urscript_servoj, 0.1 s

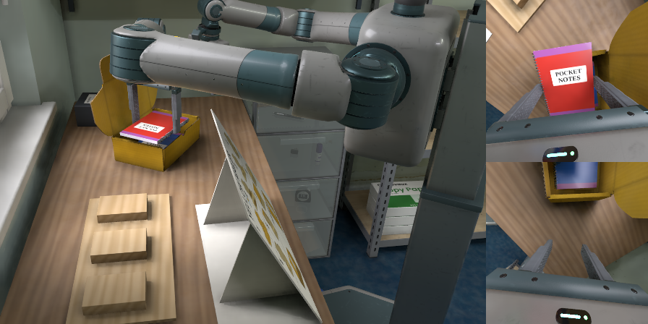R joints 75 37 -67 93 74 -100 -32, 680 -232 909, 10 1 -99, 99 -11 10, 70. L joints 95 17 -101 81 -84 82 -24, 672 54 896, -1 1 -100, 100 4 -1, 123. Torso joints 659. Base. Camera -84 1063 1492, 37 -78 -50, -90 -44 3
servoj([1.3138, 0.6467, -1.1747, 1.6250, 1.2924, -1.7409, -0.5635]) # right
rq_move(115) # right
servoj([1.6544, 0.2999, -1.7555, 1.4165, -1.4687, 1.4352, -0.4266]) # left
rq_move(10) # left
set_torso([0.659])
set_base([0.000, 0.000, 0.0000])

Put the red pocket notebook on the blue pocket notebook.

servoj([1.3126, 0.6468, -1.1747, 1.6254, 1.2922, -1.7396, -0.5635]) # right
servoj([1.6270, 0.1604, -1.7454, 1.2111, -1.4616, 1.4339, -0.4507]) # left
rq_move(56) # left
set_base([0.000, 0.000, 0.0001])
